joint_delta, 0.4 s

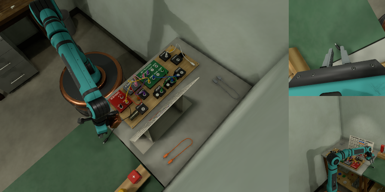R joints 3 3 106 -22 64 -75, 704 -105 90, 12 -34 -93, -98 13 -17, 23. Camera 1059 23 1019, -39 18 -90, 55 84 -7

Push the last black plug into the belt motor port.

R484507515432471375500
